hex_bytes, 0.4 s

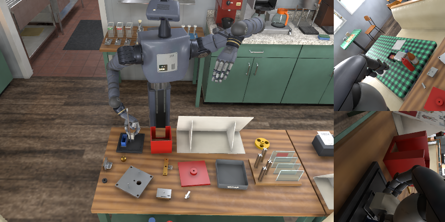R -210 1164 1140, -1 82 -57, 100 1 -1, 27, tips 15 25 124, 23 68 125, 6 67 125, -10 43 56, -22 42 51. L 248 643 1009, -9 98 -15, 50 17 85, 96, tips 15 12 123, 21 -106 124, 4 -106 125, -13 -107 122, -28 -104 102. Base. Camera 2000, 1 65 76, 100 -1 0

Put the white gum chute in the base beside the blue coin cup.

8437F786A7FD7E180DDF6800800800800800800800800800800800800800800800800800800800800800000800800800800800800800800800800800800800800800800800800
